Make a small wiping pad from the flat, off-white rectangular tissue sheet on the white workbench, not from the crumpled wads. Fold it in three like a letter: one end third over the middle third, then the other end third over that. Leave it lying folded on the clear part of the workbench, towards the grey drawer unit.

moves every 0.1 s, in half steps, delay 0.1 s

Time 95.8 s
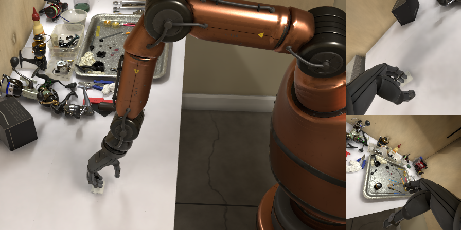C541 R504704597501600499432501574081t513490603i518589604m503590605r489590602e573607551 L459751479521597508597478512032t513483604i518438605m503438605r489438602e499628478

L480500499497500509500
L486502500
hold
hold
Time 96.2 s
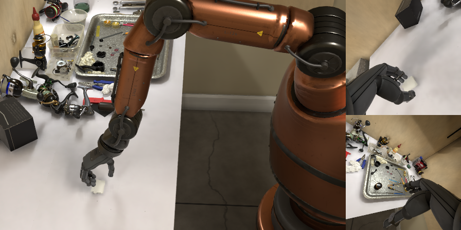C541 R504704597501600499432501574081t513490603i518589604m503590605r489590602e573607551 L455750478516599507598484512032t513483604i518438605m503438605r489438602e499629480

hold
L502482500t500512500i500488500m500488500r500488500
L502462500t500514500i500486500m500486500
L508438499r500488500
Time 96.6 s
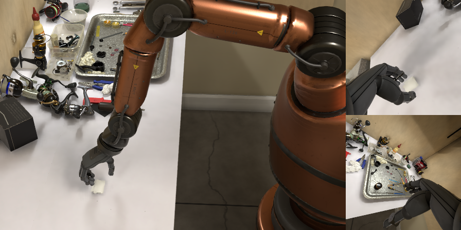C541 R504704597501600499432501574081t513490603i518589604m503590605r489590602e573607551 L455748478516599507598484512043t513488604i518432606m503432605r489432603e499628480

L514422502
L521414503
L525416504
L531426503
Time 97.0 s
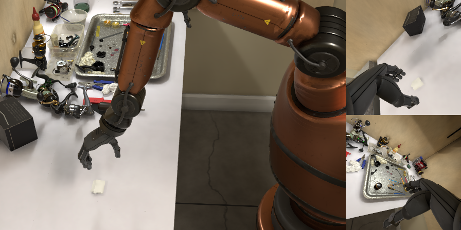C541 R504704597501600499432501574081t513490603i518589604m503590605r489590602e573607551 L458731479515599507598484512060t513497604i518425606m503424605r489424602e504613480

L533438503
L527456502
L518472501
L510486500
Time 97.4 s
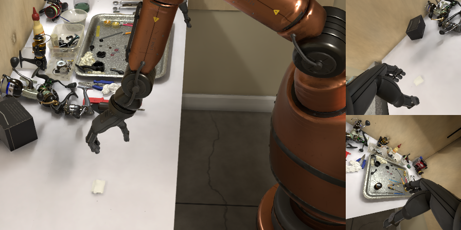C541 R504704597501600499432501574081t513490603i518589604m503590605r489590602e573607551 L464720480515599507598484512060t513497604i518424605m503424605r489424602e511600480

hold
hold
hold
hold
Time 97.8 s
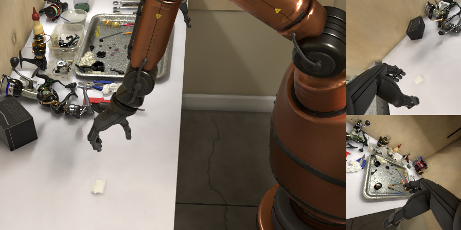C541 R504704597501600499432501574081t513490603i518589604m503590605r489590602e573607551 L465719480516599507598484512060t513497604i518424605m503424605r489424602e512598480

hold
hold
hold
hold
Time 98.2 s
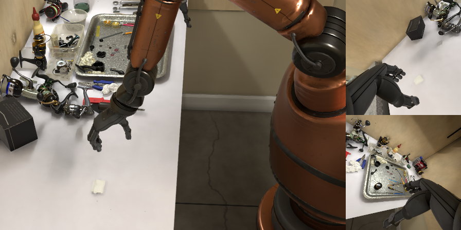C541 R504704597501600499432501574081t513490603i518589604m503590605r489590602e573607551 L465719480516599507598484512060t513497604i518424605m503424605r489424602e512598480

done
